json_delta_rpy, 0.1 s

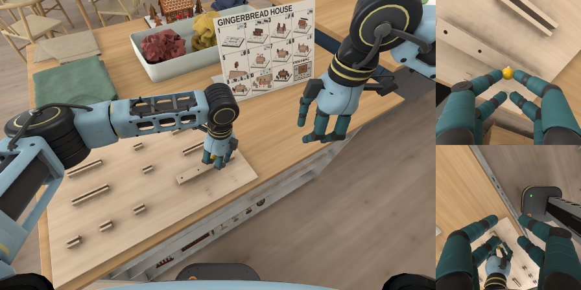R 398 -203 247, 0 1 -100, -100 0 0, 28, tips 19 -22 131, 19 22 131, -19 22 131, -19 -22 131. L 434 -5 63, 0 0 -100, 86 -51 0, 13, tips 18 14 131, 19 -15 131, -19 -9 130, -19 10 129. Base. Head 0 55. Camera 126 -1 581, 57 0 -82, 0 -100 0

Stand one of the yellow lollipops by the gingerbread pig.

{"left": {"grip": 0.00}}
